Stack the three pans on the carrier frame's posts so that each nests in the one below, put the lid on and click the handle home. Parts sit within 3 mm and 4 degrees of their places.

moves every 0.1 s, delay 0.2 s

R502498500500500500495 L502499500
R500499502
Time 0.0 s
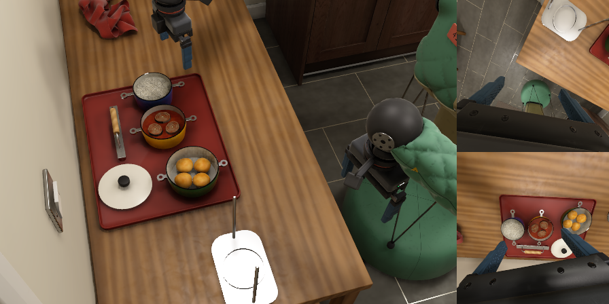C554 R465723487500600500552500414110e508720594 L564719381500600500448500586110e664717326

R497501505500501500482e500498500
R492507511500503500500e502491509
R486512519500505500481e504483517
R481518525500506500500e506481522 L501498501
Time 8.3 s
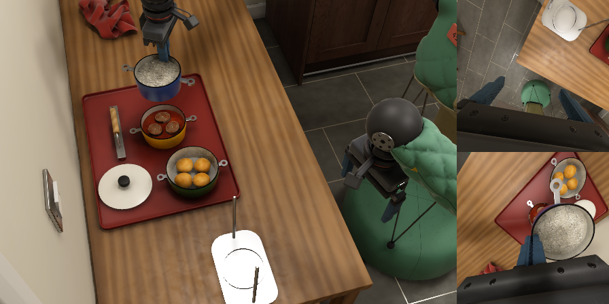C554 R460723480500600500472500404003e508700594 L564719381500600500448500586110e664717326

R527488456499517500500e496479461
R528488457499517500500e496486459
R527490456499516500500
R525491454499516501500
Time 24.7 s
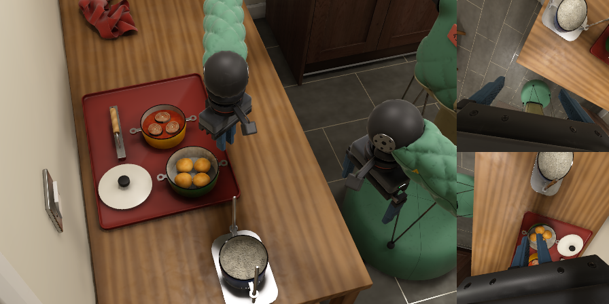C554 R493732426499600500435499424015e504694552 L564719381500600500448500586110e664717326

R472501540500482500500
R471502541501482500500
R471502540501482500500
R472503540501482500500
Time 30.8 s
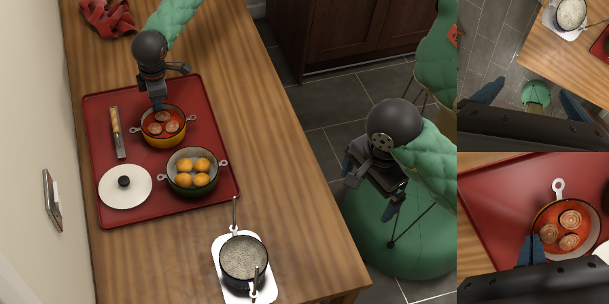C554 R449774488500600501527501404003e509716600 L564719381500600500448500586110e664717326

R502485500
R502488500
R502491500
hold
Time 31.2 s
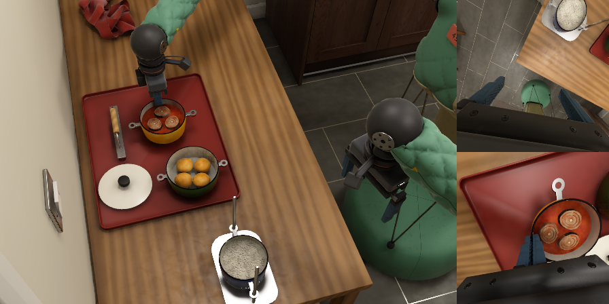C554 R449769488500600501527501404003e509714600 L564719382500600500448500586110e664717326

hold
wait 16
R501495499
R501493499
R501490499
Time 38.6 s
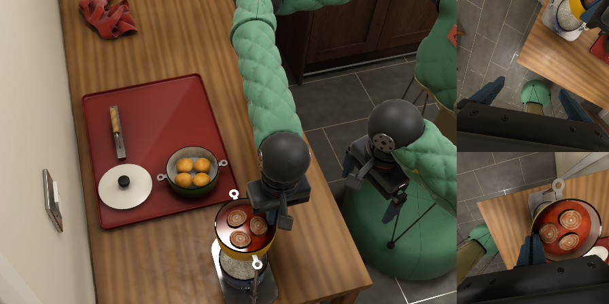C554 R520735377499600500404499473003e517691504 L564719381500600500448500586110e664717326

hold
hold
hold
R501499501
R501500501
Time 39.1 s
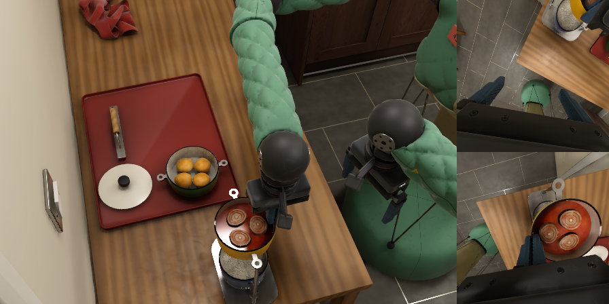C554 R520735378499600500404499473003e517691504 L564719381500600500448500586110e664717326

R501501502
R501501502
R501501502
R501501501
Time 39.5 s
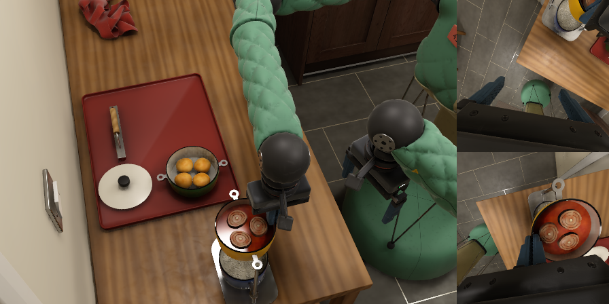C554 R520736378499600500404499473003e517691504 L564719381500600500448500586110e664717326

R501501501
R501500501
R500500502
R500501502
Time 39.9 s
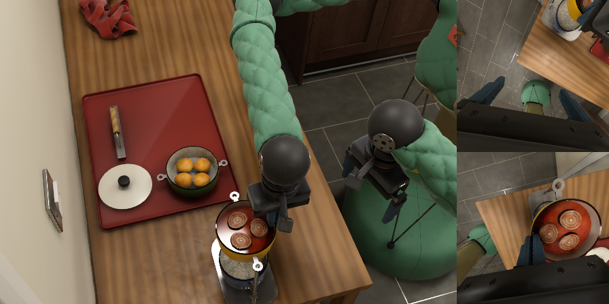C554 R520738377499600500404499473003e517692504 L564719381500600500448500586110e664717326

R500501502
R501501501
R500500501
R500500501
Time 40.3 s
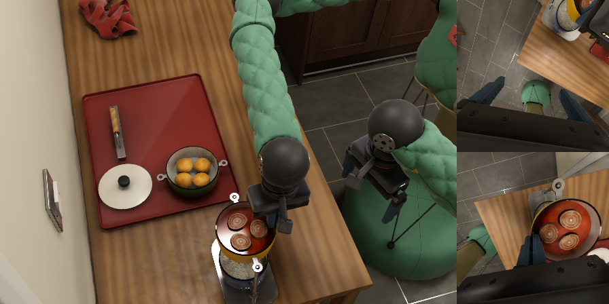C554 R520739378499600500404499473003e516693504 L564719381500600500448500586110e664717326

R501500502
R501501502
R501501501
R500501501
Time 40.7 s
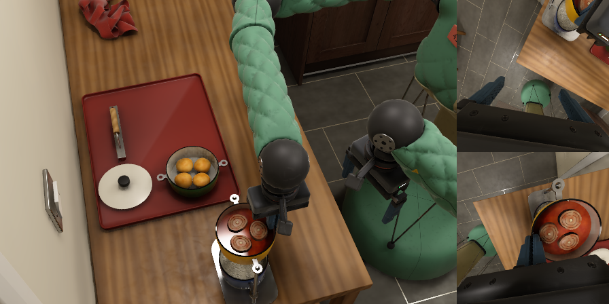C554 R520740378499600500404499473003e516693504 L564719381500600500448500586110e664717326

R501501501
R501500501
hold
hold
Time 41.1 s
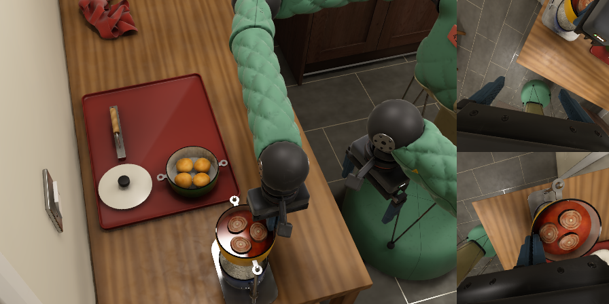C554 R520742377499600500404499473003e516694504 L564719381500600500448500586110e664717326

R500498502
R500500502
R500502502
R501503502
R501502502
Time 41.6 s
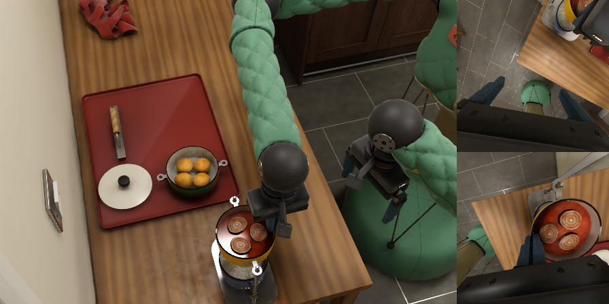C554 R520743377499600500404499473003e516695504 L564719381500600500448500586110e664717326

R500502502
R500502502
R500502502
R501502502
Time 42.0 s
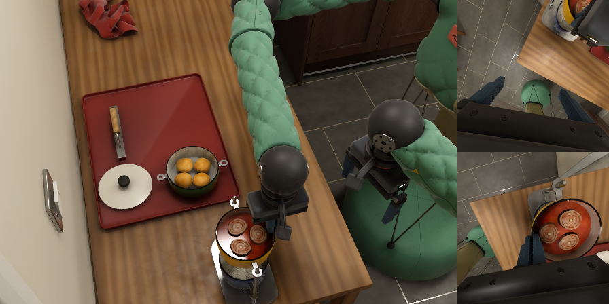C554 R520746378499600500404499473003e516696504 L564719381500600500448500586110e664717326

R501503501
R500504501
R500504502
R500504502
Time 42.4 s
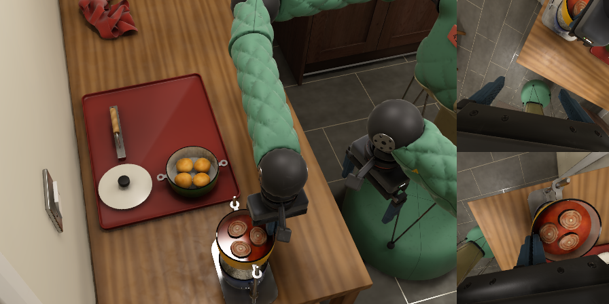C554 R520748378499600500404499473003e516697504 L564719381500600500448500586110e664717326

R500503501
R500503501
R501503501
R501503502
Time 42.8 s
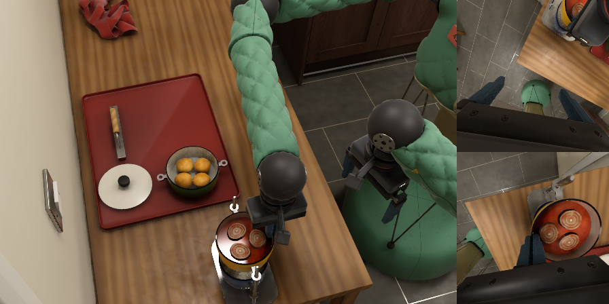C554 R520751378499600500404499473003e515699505 L564719381500600500448500586110e664717326

R500503502
R500503502
R500503501
R500503501
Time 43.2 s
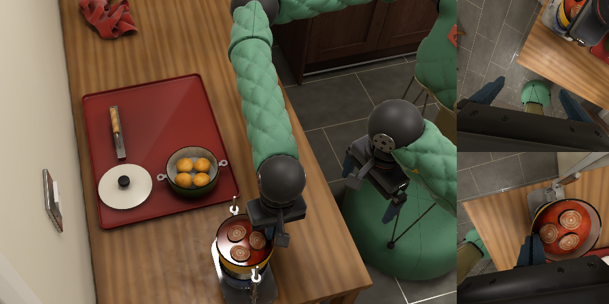C554 R520753378499600500404499473003e515700505 L564719381500600500448500586110e664717326

R501503501
R501503502
R501502502
R500502502
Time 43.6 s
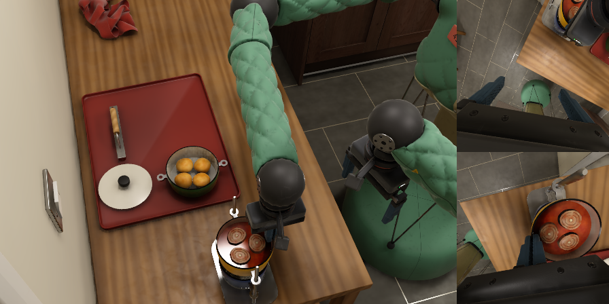C554 R520756378499600500404499473003e515701505 L564719381500600500448500586110e664717326

R500503501
R500503501
R501503501
R500501502
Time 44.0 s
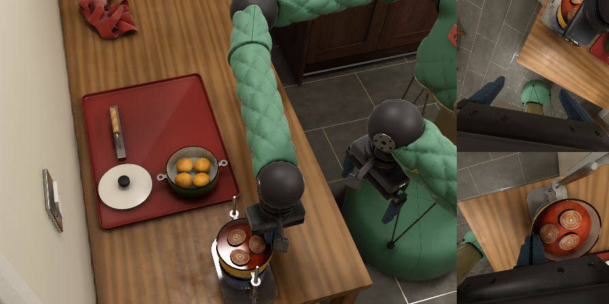C554 R520758378499600500404499473003e515703505 L564719381500600500448500586110e664717326

R500500502
R500499501
R500500501
hold
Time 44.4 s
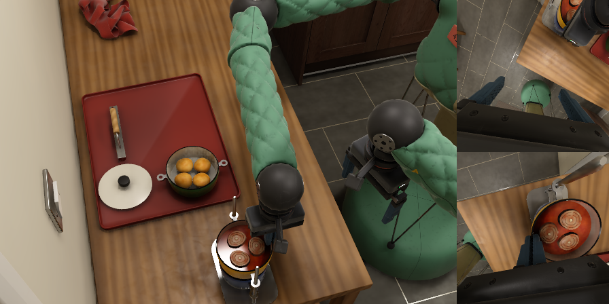C554 R520759378499600500404499473003e515703505 L564719381500600500448500586110e664717326

R500499502
R500500502
R500501502
R500500501
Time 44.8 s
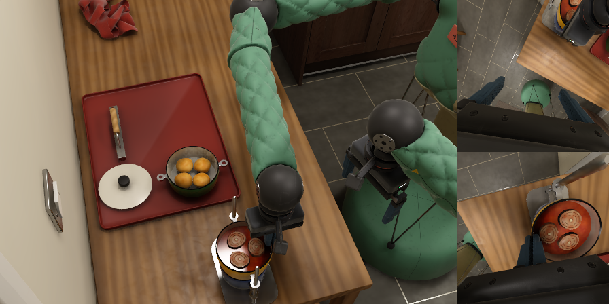C554 R520761378499600500404499473003e515704505 L564719381500600500448500586110e664717326

R501500501
R501500501
R501500501
R501500502
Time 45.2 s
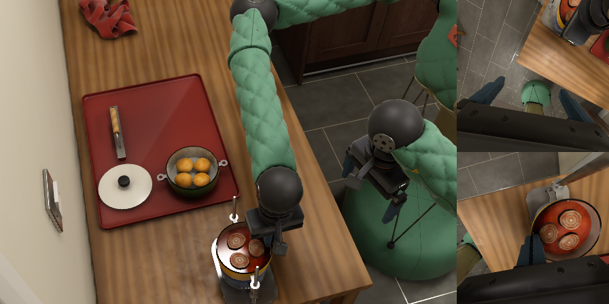C554 R520762378499600500404499473003e515705505 L564719381500600500448500586110e664717326

R501501501
R500497502
R500497501
hold
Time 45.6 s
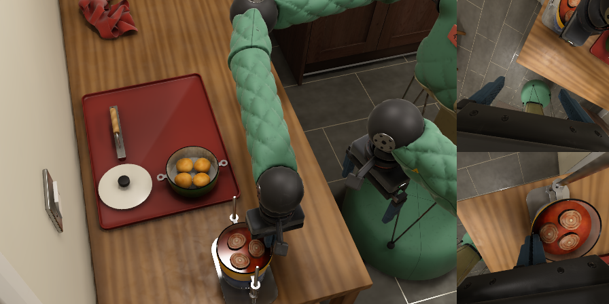C554 R520762378499600500404499473003e515705505 L565719381500600500448500586110e664717326

hold
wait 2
R502497502
hold
R501498501
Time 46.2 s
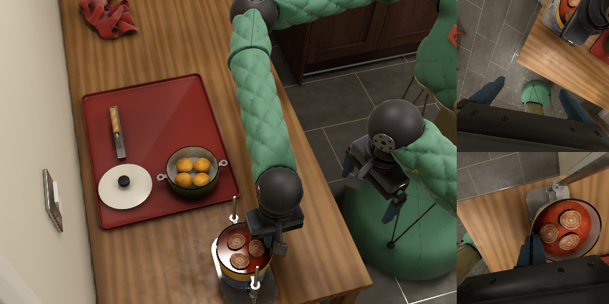C554 R520762378499600500404499473003e515705505 L564719381500600500448500586110e664717326

R500499501
R500500501
hold
R500501501
hold
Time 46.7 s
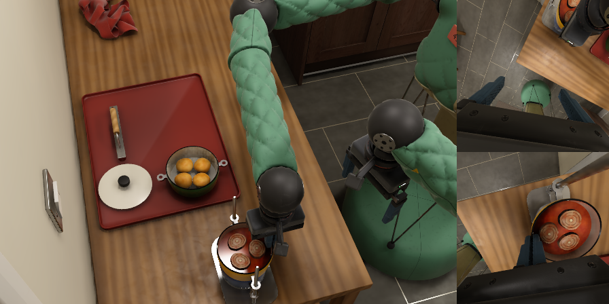C554 R520762378499600500404499473003e515705504 L565719381500600500448500586110e664717326

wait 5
R500501502500500500514
R500500502500500500512
R500499502
hold
R501498501
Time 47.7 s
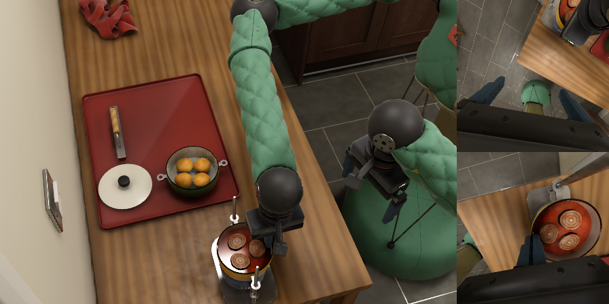C554 R520762378500600500404499473014e515705505 L564719381500600500448500586110e664717326

hold
hold
hold
R501497502
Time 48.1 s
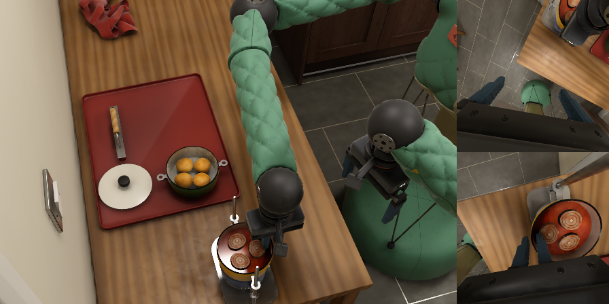C554 R520762378499600500404499473015e515705504 L564719381500600500448500586110e664717326

R501494502
R500491502
R500488501
R501485502
R501482502
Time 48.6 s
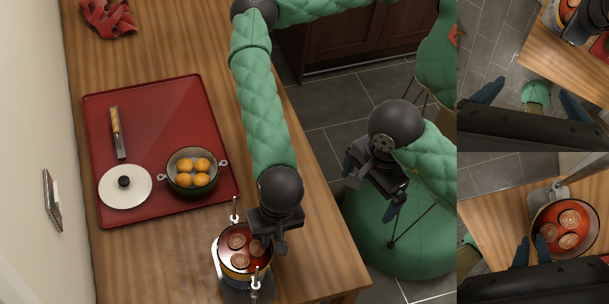C554 R520760378499600500404499473015e515704505 L564719381500600500448500586110e664717326

R500478503
R500474504
R499470506
R498468509
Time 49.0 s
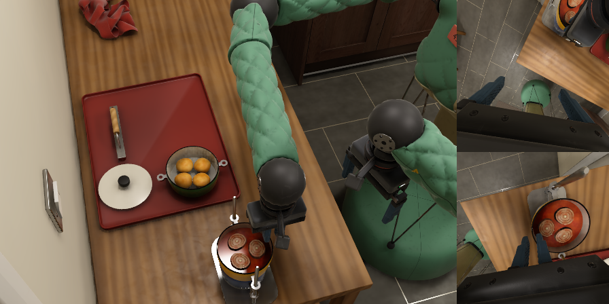C554 R520752378499600500404499473015e515699505 L564719381500600500448500586110e664717326

R497467514
R495466520500499500500
R493472525500493500500
R490477530500486500500
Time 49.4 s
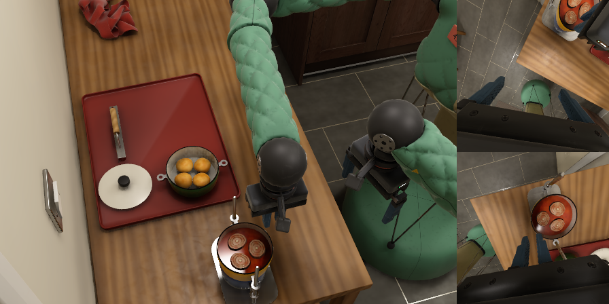C554 R519739382499600500404499473015e514693510 L564719381500600500448500586110e663717326

R485483534500482500500
R482488535500481500500
R480494535501482499500
R479497534501482499500
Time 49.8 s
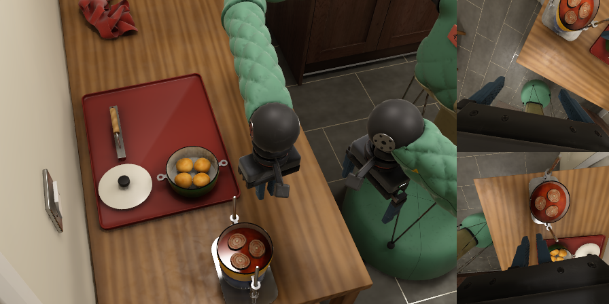C554 R514731395499600499411498454015e510691523 L564719381500600500448500586110e664717326

R477498535500482500500
R476498535500481500500
R477500533500481500500
R478502530500482500500
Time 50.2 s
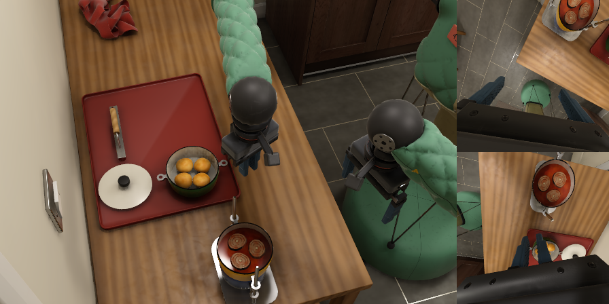C554 R505730409499600499427499432015e506693536 L564719381500600500448500586110e664717326

R477503531500482500500
R476503531501482500500e497506521
R475504531501482500500
R475504531500482500500
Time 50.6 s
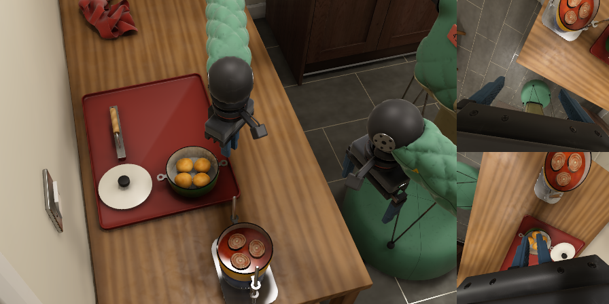C554 R495732421500600499448499415015e504695549 L564719381500600500448500586110e664717326

R476507531500482500500
R478509530500482500500
R479513529500481500500
R479515528500481500500
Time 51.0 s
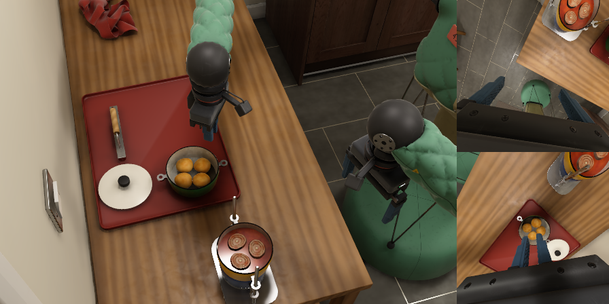C554 R484735434500600500472500404015e504698560 L564719381500600500448500586110e664717326

R481520526500482500500
R483524524501482500500
R486528520501482500500
R488529516500482500500
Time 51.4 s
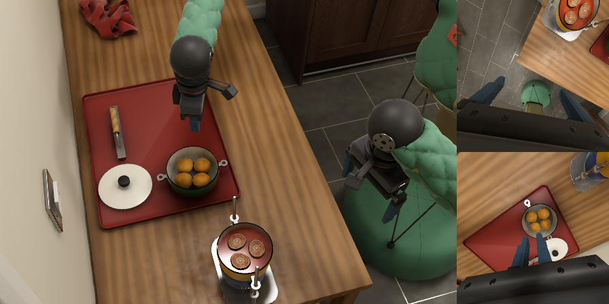C554 R476743445500600499499499400015e503703569 L564719381500600500448500586110e664717326

R490531513500484500500e500515505
R492530511500488500500
R495528508500493500500
R498525505
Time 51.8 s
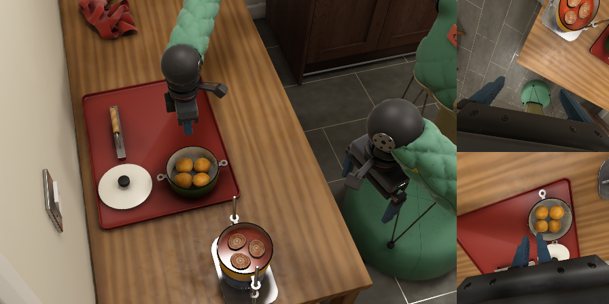C554 R471754450500600500521500402015e504707573 L564719381500600500448500586110e664717326

R499521503
R500518502
R501514501
R501512501
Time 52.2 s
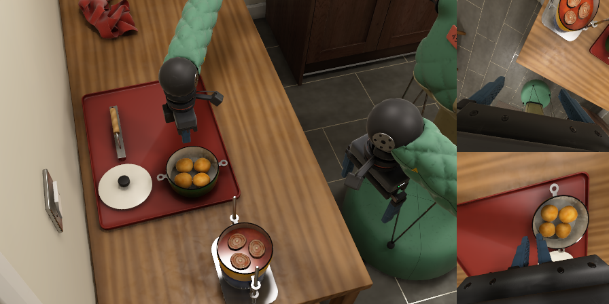C554 R469766453501600500527500404015e504713576 L564719381500600500448500586110e664718326

R501507500
R500503500
hold
R501500501
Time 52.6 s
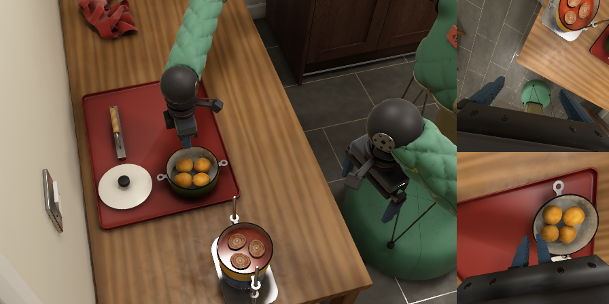C554 R469771453501600500527500404015e504715575 L564719381500600500448500586110e664718326

hold
hold
hold
hold
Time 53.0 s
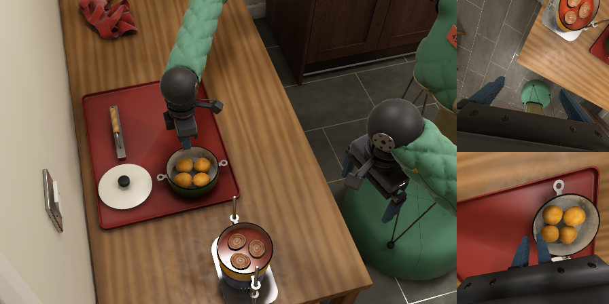C554 R469771453501600500527500404015e504715575 L564719381500600500448500586110e664718326

R501498500
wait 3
R502500500
R502502500
R501504500
R500505500
R500505500
R501504500
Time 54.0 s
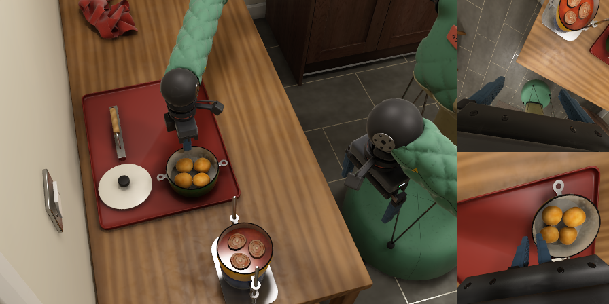C554 R469773452500600500527500404015e504716575 L564719381500600500448500586110e664718326

R501503501
R501503501
R501503501
R501502501
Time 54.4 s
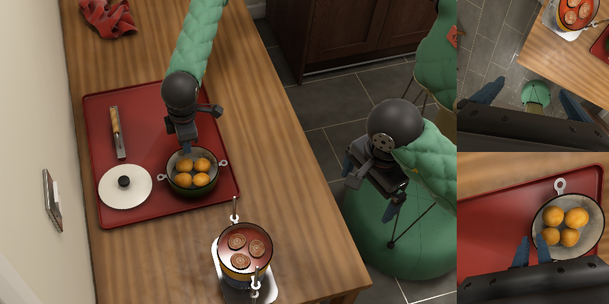C554 R469775452501600500527500404015e504717575 L564719381500600500448500586110e664718326

R500501501
R500500500
R501500500
R501500501
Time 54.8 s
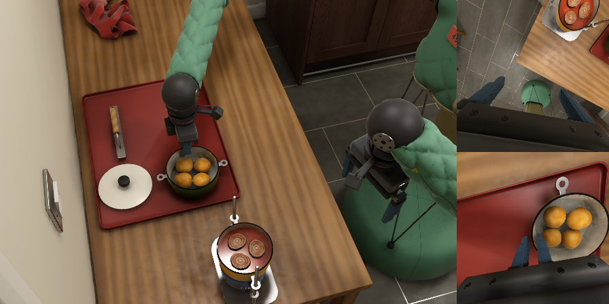C554 R469777452501600500527500404015e504718575 L564719381500600500448500586110e664718326

R501501501
hold
R501499501
hold
hold
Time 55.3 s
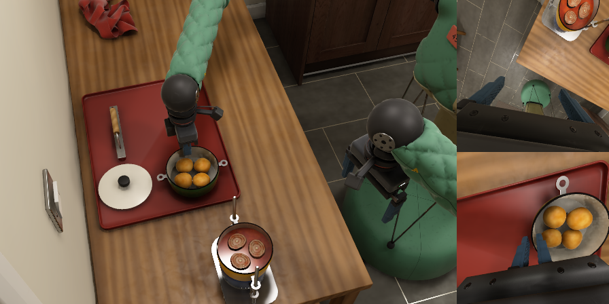C554 R469777452500600500527500404015e504718575 L564719381500600500448500586110e664718326

hold
hold
hold
hold
R501499500500500500484
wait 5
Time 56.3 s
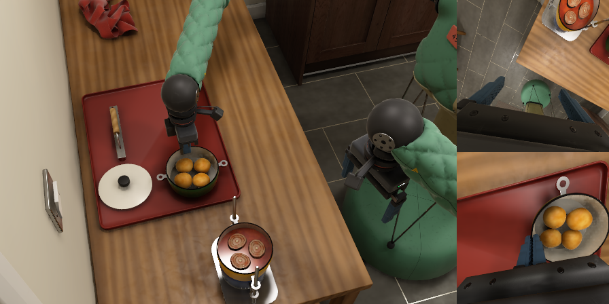C554 R469777452500600500527500404003e504718575 L564719381500600500448500586110e664718326

R501498501
R501497501
R501494500
R502491500
R502488500
R502486501
R501485501
R501486501
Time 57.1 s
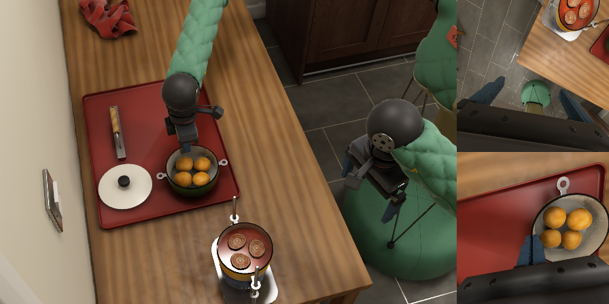C554 R469774452500600501527501404003e504716575 L564719381500600500448500586110e664718326

R501489501
R501492500
hold
hold
